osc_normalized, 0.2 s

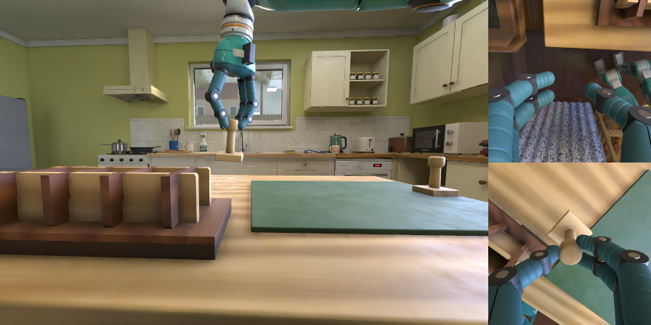R 549 -143 162, 12 3 -99, 38 -92 2, 16, tips 0 -18 145, 12 15 146, -12 15 146. L 428 289 191, 0 0 -100, -41 -91 0, 34, tips 0 26 145, 12 -25 147, -12 -25 147. Base. Head -20 4. Camera 180 -32 108, 93 -35 -8, -35 -94 0

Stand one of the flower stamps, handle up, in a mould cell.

[-0.212, 0.247, 0.085, 0.006, -0.038, -0.012, 0.98, 0.000, 0.000, 0.000, 0.000, 0.000, 0.000, 0.000, 0.000, 0.000, 0.000, 0.000, 0.000, 0.000, 0.000, 0.000, 0.46, 0.000, 0.000, 0.000, 0.000, 0.000, 0.000, 0.000, 0.000, 0.000, 0.000, 0.000, 0.000, 0.000, 0.000]
